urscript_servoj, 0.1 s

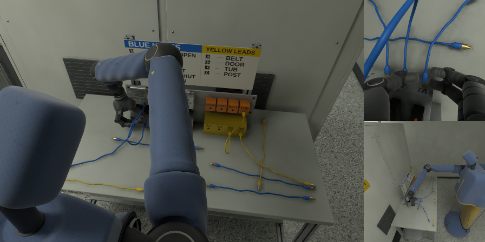R joints 102 -10 -130 67 -69 24 73, 852 115 55, -1 -23 -97, -2 97 -23, 22, tips 0 -23 159, 15 22 160, -15 22 160. Torso joints 762. Base. Camera -105 -270 1073, 70 10 -71, 14 -99 0
servoj([1.7845, -0.1669, -2.2653, 1.1635, -1.2062, 0.4217, 1.2735])
rq_move(218)
set_thumb([0.000, -0.023, 0.159])
set_index([0.015, 0.022, 0.160])
set_middle([-0.015, 0.022, 0.160])
set_torso([0.762])
set_base([0.000, 0.000, 0.0000])

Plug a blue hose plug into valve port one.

servoj([1.8260, -0.1042, -2.1966, 1.2525, -1.1838, 0.4014, 1.3089])
set_index([0.015, 0.022, 0.161])
set_base([0.000, 0.000, 0.0001])
